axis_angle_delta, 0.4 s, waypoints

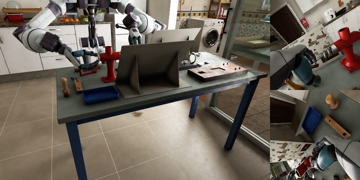R 815 -131 929, -3 100 0, 42 1 -91, 17, tips 21 39 154, 34 77 155, 9 77 155. L 773 137 923, 26 -4 -96, -97 -2 -26, 56, tips 21 -20 153, 33 -96 154, 9 -96 154. Base. Camera 1776 -275 1230, -81 34 -47, 37 93 1

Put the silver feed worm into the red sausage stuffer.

right position: -0.1 0.1 0.0; gripper: 1.8; thumb: 0.0 -0.1 0.0; index: 0.0 0.0 0.0; middle: 0.0 0.0 0.0
left position: 0.1 -4.6 -0.2; rotation: -0.89 0.10 -0.44 0.5; gripper: 5.7; thumb: 0.0 0.1 0.0; index: 0.1 -0.1 0.0
base: 0.0 0.0 0.0
